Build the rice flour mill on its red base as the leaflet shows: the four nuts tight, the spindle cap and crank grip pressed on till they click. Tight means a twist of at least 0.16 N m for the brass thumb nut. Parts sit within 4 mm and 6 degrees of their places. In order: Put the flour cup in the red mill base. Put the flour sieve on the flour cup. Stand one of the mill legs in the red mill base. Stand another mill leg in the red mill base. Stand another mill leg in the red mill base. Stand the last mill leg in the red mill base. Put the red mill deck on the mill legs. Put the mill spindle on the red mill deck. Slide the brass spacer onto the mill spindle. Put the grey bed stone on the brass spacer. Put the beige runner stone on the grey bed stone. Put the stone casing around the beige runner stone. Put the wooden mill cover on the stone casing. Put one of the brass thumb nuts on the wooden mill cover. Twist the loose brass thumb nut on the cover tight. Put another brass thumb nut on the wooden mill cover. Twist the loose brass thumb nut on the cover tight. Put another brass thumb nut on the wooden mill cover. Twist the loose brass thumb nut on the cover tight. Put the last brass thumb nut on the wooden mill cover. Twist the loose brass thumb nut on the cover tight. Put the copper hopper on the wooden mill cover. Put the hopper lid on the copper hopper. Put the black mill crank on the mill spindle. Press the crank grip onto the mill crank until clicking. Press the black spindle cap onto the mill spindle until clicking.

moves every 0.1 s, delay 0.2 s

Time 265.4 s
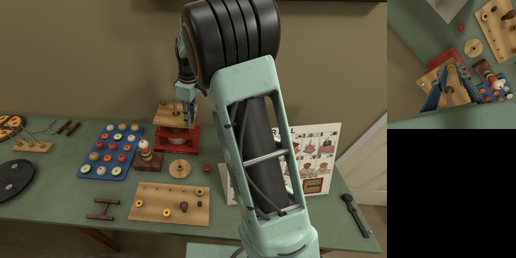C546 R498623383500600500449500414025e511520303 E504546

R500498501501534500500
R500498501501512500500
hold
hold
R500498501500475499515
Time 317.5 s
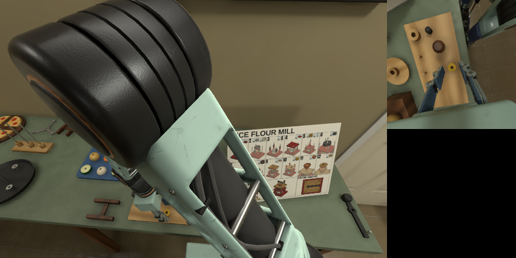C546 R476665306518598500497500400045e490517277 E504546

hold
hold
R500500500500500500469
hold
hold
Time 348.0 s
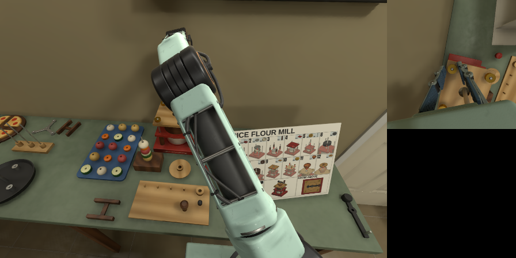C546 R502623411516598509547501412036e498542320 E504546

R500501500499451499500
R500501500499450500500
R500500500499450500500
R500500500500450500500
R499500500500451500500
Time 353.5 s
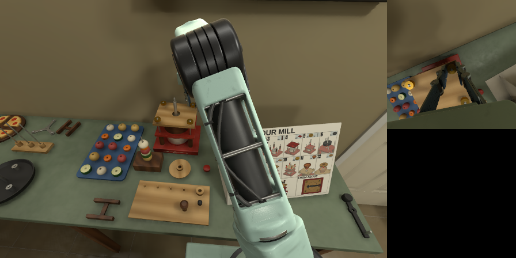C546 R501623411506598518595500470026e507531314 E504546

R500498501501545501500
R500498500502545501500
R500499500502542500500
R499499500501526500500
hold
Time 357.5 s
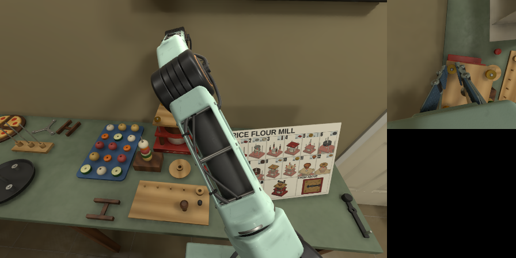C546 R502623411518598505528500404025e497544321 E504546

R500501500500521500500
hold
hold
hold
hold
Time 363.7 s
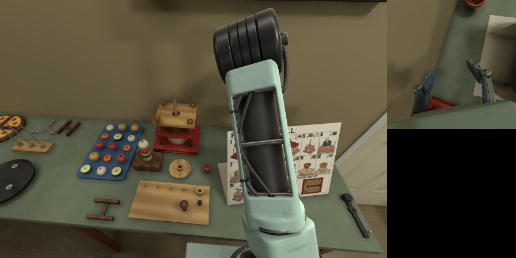C546 R571631401518598512552501414092e523529318 E504546

R563518497501488499511e538510511
R561518498500488499500
R563518497500488499511
R563518497501488499500
R560517498502488499512
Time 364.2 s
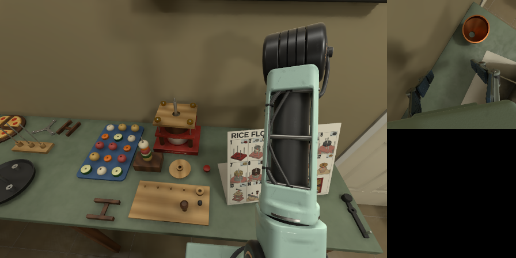C546 R605641400516597517571500429110e545534324 E504546

R554515498501489499500
R547513498501491499500
R534510499501493499500
R523506499501495499500
R511503500
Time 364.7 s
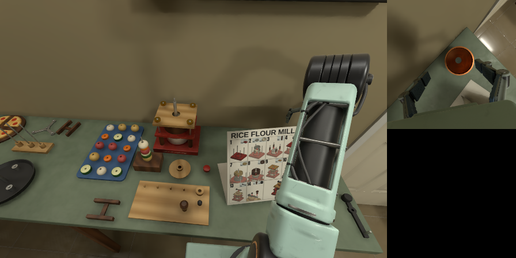C546 R635650398514597521583500445126e569545325 E504546

hold
hold
hold
R502510499
R504521498500500501500
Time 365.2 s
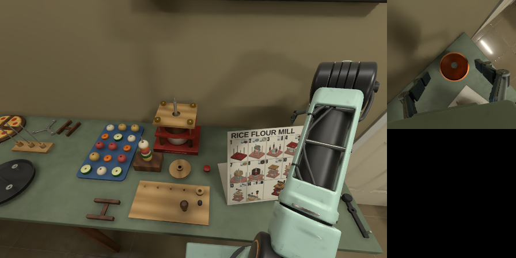C546 R639651398514597522585500447126e574548325 E504546

R504525498
R502519499
R499510499
R499503500
hold
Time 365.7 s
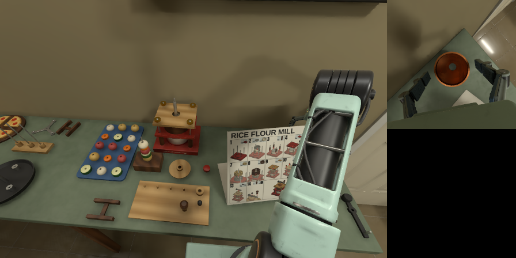C546 R641660397513597522585501447126e577553326 E504546

R500500500500500500460
R500500500500500500460
R500500500500500500460
R500500500500500500463
hold
hold
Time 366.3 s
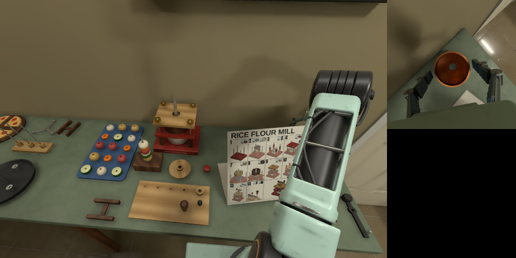C546 R640661398513597522585501447108e577553326 E504546

R500499500
R500491500
R500482500
R500478500
R500481500
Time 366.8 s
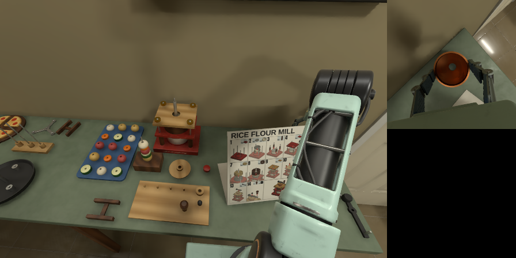C546 R640660397513597522585501447094e577553326 E504546

R500489500
hold
hold
hold
R494491500500498500500
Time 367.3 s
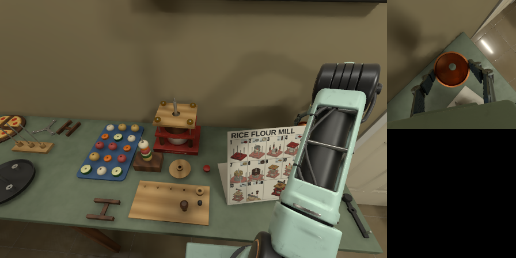C546 R640652397513597522585501447094e576549325 E504546

R487480500500497500500
R477467500500495500500
R469458500500492500500
R463450501500491500500
R459447501499490500500e472468484
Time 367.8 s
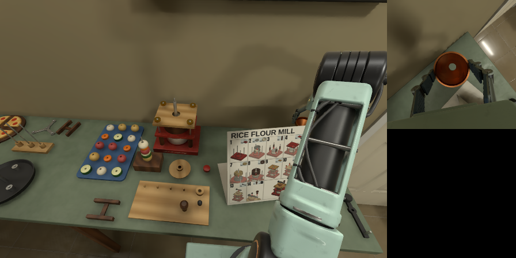C546 R633642397512597523588501453094e572542322 E504546

R456446501499489500500e472470482
R455448500499490501500
R453449500500489501500
R451453501500489501500
R448456501499489500500
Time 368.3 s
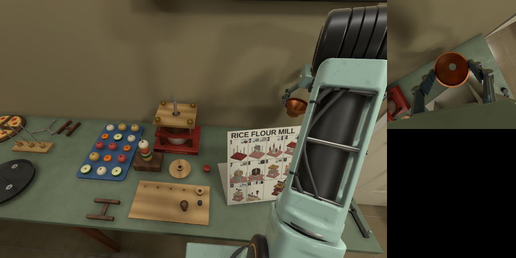C546 R610613397508597525596500471094e558524312 E504546

R445459501499489500500
R442465501500489501500
R438470501500489501500
R435479501500489500500
R432488501499489500500
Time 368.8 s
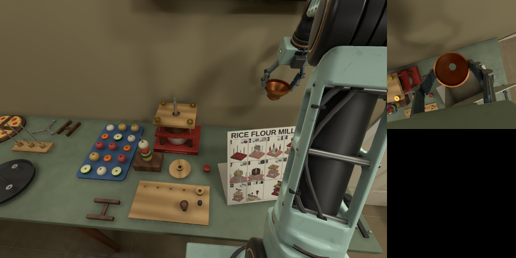C546 R580591398502596526600500491094e546514300 E504546

R432495501499489500500
R432498501500489501500
R431499500500490501500
R431499500500490500500
R432500501500490500500
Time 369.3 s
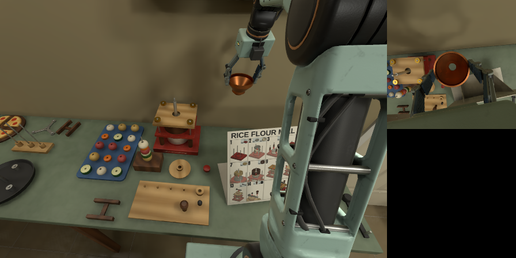C546 R543587398497597526599500512094e537510294 E504546

R432500500500490501500
R431500500500489501500
R432499500500489501500
R438500500500491501500
R447500500500492501500
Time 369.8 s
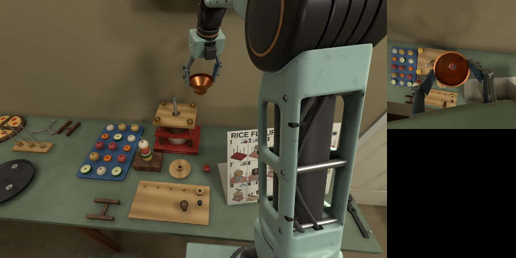C546 R505587398493597524595499531094e527511295 E504546

R460500500501494500500
R474499500501496500500
R488499500
hold
hold
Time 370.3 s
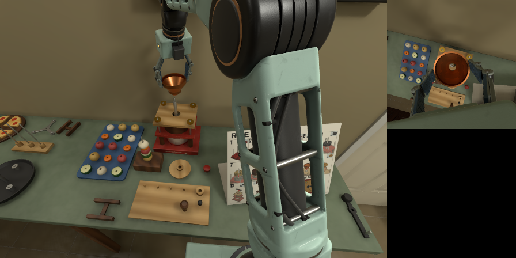C546 R483587398490597524591499542094e520515300 E504546

hold
R500509499
R501520499
R501529499
R500534499e495504504
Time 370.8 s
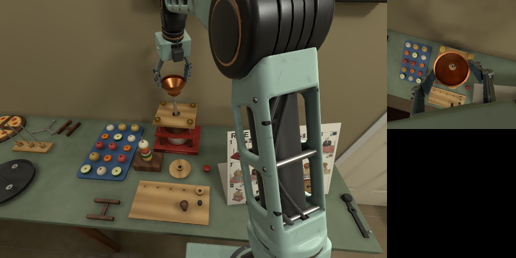C546 R483590398490597524591500542094e519515300 E504546

R500538499e494505505
R500536499e496505507
R501529500e498504507
R501521500e498504506
R500515499e498503504
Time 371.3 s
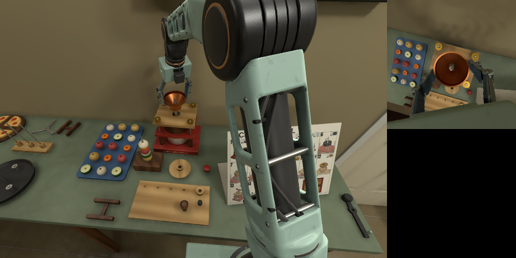C546 R483609398490597523591500541094e518517302 E504546

R500511499e498502503
R500509500
R500508500
R500505499
hold
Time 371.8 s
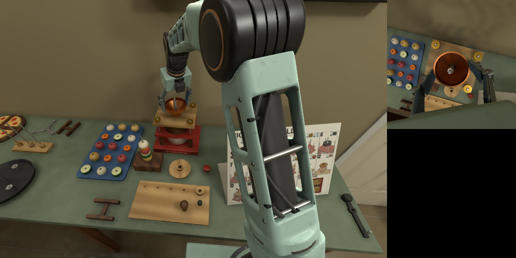C546 R483617398490597524591500542094e517519304 E504546

R500500499499500500500
hold
hold
R500501500500500500517
hold
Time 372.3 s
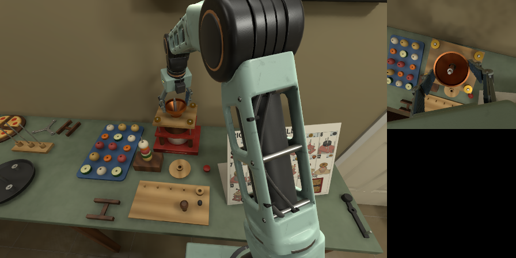C546 R483617398489597523591500541094e517519305 E504546

hold
hold
hold
hold
R502492494
R505484488
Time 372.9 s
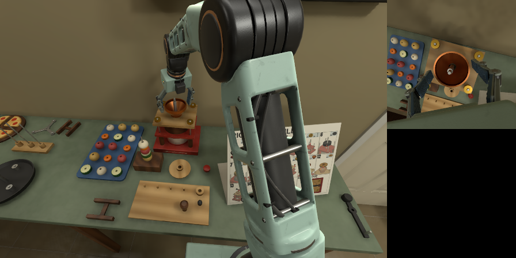C546 R483617398489597523591500541112e517519305 E504546

R508476482
R510474477500499500500
R507481472500496500500
R504490467499492500488
R502497460499489500500
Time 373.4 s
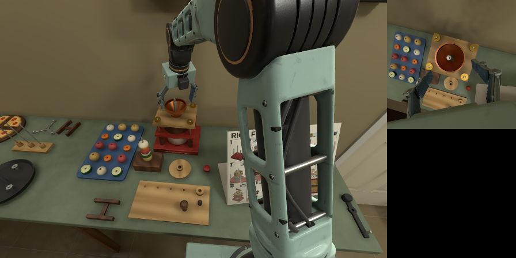C546 R486607389489596524590500543112e520513296 E504546

R502500455499487500484
R502503459499488499500
R501508467499488499491
R500523475499486500500
R500540478499483500485
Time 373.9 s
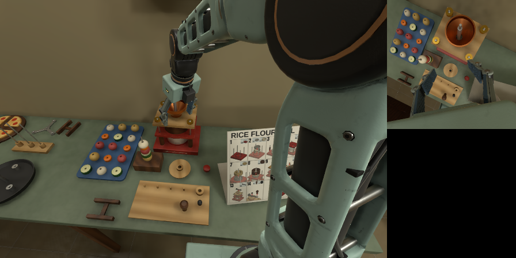C546 R487607368485597521579499561092e527505280 E504546

R501552483499482499500
R501559486499480499484
R501561489499481500500
R501562490499481500486
R501556493500483500500
